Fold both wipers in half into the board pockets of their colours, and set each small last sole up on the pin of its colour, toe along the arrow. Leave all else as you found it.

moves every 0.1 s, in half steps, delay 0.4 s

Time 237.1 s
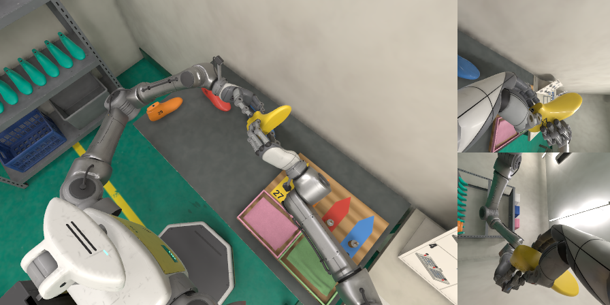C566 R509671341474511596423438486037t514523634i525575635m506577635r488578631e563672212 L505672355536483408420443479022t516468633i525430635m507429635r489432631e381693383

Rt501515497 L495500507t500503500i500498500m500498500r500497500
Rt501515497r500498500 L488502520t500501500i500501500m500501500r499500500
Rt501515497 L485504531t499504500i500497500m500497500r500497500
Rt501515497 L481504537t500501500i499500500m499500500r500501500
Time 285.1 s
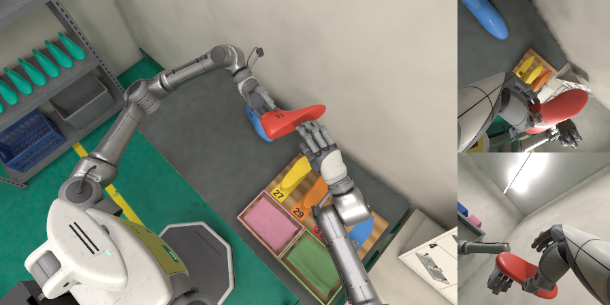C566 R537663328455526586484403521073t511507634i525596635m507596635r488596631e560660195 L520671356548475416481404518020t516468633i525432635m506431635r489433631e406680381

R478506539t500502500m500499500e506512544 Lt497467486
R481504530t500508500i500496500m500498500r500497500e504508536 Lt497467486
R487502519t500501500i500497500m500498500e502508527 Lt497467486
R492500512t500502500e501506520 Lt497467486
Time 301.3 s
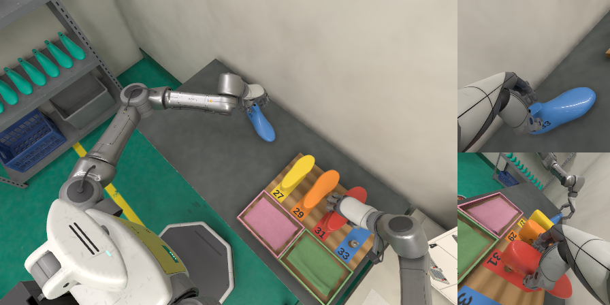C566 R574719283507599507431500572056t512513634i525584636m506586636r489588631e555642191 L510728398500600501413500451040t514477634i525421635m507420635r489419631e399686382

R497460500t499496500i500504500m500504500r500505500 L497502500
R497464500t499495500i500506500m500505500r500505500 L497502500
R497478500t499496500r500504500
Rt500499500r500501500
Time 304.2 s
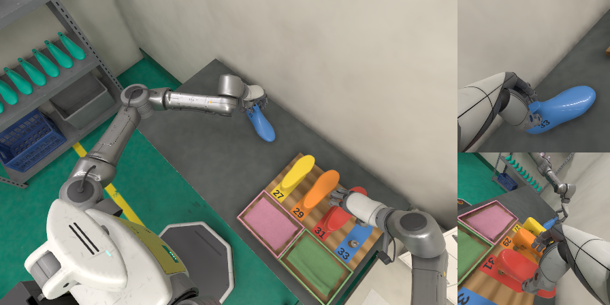C566 R575706283507599507431500572075t511505634i525597636m506597636r489597631e553638189 L510729398499600501413500451024t515469634i526430635m506428635r489429631e399687382

R499468498505500503500 L499450490518500508500t503464484
R496468498505502503500 L501450492516500510500t503465484
R496468498505502503500 L502452490516500510500t503465485
R496470498505500503500 L501454489516500510500t503465485e527464495
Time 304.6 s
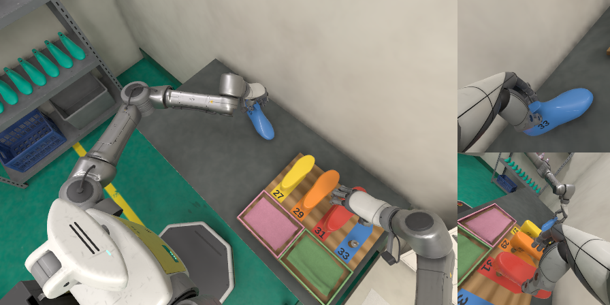C566 R575700283506599508431498572078t511504634i525598636m506598636r489599631e552637188 L510722398495599509413500451023t515468634i525430635m506428635r489430631e401682382

R496472501507500505500e500496506 L499458490512496508500t503465485e528466492
R495474504508502506500 L499460490505490506500t503465485e528472492
R489474509509502508500 L502466487497484505500t503465485
R483482511511502509500 L503478485488478505500t503465485
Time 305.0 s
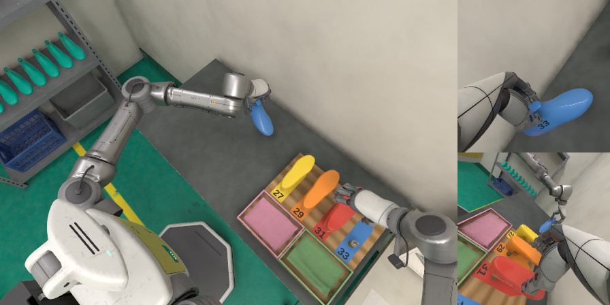C566 R574695283504599512432494573078t511504634i525598636m506599636r489599631e552637186 L510713397489597521413500451023t516468634i525430635m506428635r489430631e405676381

R485482516513502510500 L504478483483474501500t503465485
R485480516513502510500 L503476485483474501500t503465485
R482480516513502510500 L501478486483474501500t502465485
R482480516513500510500 L502478487483474501500t502465485
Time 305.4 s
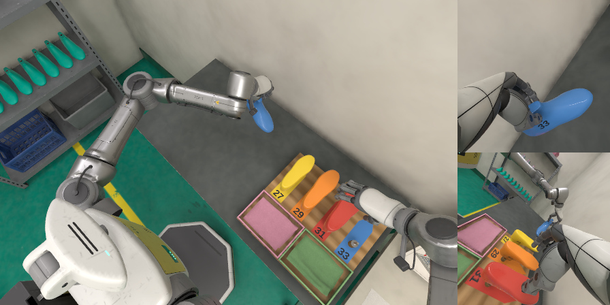C566 R573689285498598519433485573078t511504634i525598636m506599636r489599631e551636185 L511705394481596522418496443023t515468634i525430635m506428635r489430631e412669379

R482482516513500510500 L501478486484474503500t502465485
R483482514513502510500 L501478486486474502500t502465485
R483480514513502510500 L503478485484474500500t502465485
R482480516512502511500 L501478486483474501500t502465485
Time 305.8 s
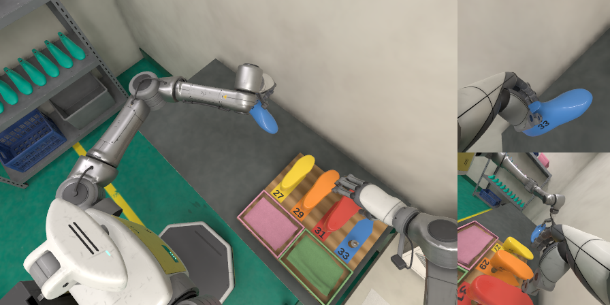C566 R570685289492596527435474572078t511504634i525598636m506599636r489599631e551637184 L512702391478597507429488431023t516468634i525430635m506428635r489430631e417667377

R482482516512502511500 L501480486483474501500t502465485i498519493
R482482516513502510500 L501480486483474501500t502465485
R482482516513502510500 L500480484483474501500t502465485e523478483
R483480517513502510500 L500480484483474501500t501466485e518466484
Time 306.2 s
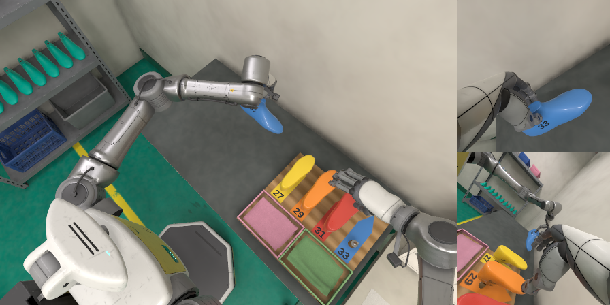C566 R566681293484591538439461569078t511504634i525598636m506599636r489599631e552638183 L513698387477597487447477419023t516468634i525430635m506428635r489430631e424665374

R483480517513502510500 L500478487483474501500t501466485e518462484
R482480516512502508500 L500478487483474501500t501466485e515462484
R482482516513502510500 L498480486483474501500t501466485e515466484
R483482517513502510500 L498480486483474501500t501466485e514468483
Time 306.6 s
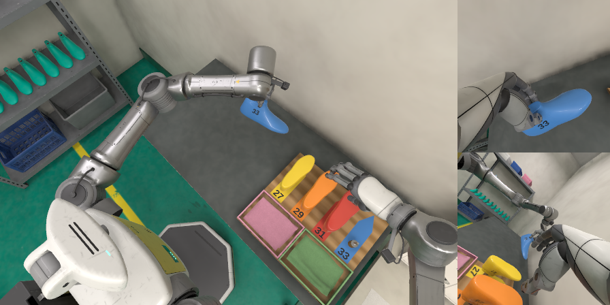C566 R563678297478587545443451566078t511504634i525598636m506599636r489599631e552640183 L514695383480594472462466414023t516468634i525430635m506428635r489430631e427662372

R483484517513502510500 L500480487482476500500t501466485e512476487
R480486517513502510500 L498480488480478498500t501466486e511490491
R480488517512502508500 L497482490475482495500t501467486
R480492517512502508500 L495486491472486492500t500467486
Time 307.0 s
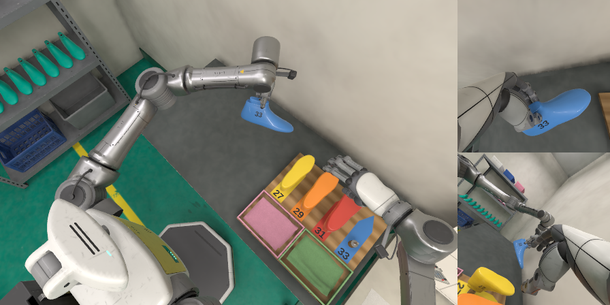C566 R560673301473580554448441562078t511504634i525598636m506599636r489599631e552641183 L515691379485589457480454413022t516468634i525430635m506428635r489430631e429654369

R479490518512502508500 L494486492471488491500t500467486m501513495
R480492517512500508500 L492486491469488492500t500467486
R480492517512500508500 L494486490469488492500t500467486
R482496518511502509500 L497486490471488491500t500467486i497519493
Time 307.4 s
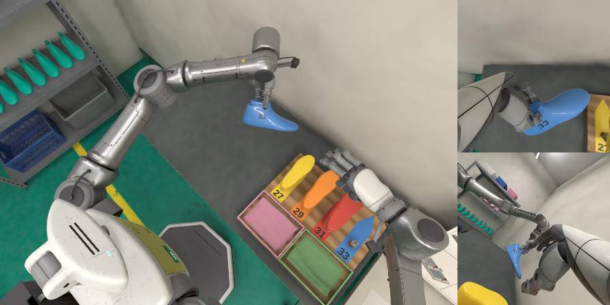C566 R556670305468572562454431556078t511504634i525598636m506599636r489599631e553643183 L516687376496579439494439421022t516467634i525430635m506428635r489430631e429652369

R479494518512502508500 L497486490470488489500t500467486m499512496
R480494517512502508500 L494488490470488489500t500467486
R480492517512502508500 L494488490471488491500t500467486
R480492517509502508500 L494488490469488492500t500467486
